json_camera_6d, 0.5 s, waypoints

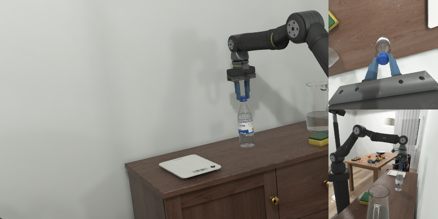R 330 -55 2062, 12 97 21, -93 18 -31, 30. Camera 1421, -12 -97 -20
{"arm": {"position": [0.330, -0.055, 2.062], "rotation": [0.343, 0.163, -0.925, -0.932, 0.181, -0.313], "gripper": 0.030}}

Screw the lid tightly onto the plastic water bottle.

{"arm": {"position": [0.331, -0.036, 2.065], "rotation": [-0.547, 0.233, -0.804, -0.829, -0.019, 0.558], "gripper": 0.000}}
